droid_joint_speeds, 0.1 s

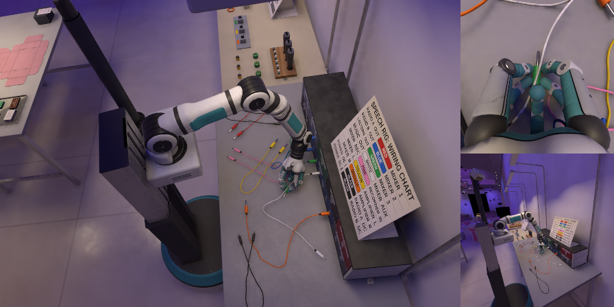R joints -2 74 81 144 -60 123, 510 -112 864, -42 -53 -74, -9 83 -55, 23, tips 0 -25 147, 24 -8 147, 7 10 144, 12 -17 93, -14 -7 145. Torso joints 876. Base. Camera 263 -729 2225, 2 54 -84, 96 -23 -13

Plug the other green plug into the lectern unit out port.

[-0.01, -0.10, 0.13, 0.00, 0.02, 0.03, 0.86, 0.000, 0.000, 0.000, 0.000, 0.000, 0.000, 0.000, 0.000, 0.000, 0.000, 0.000, 0.000, 0.000, 0.000, 0.000, 0.000, 0.000, 0.000, 0.00]
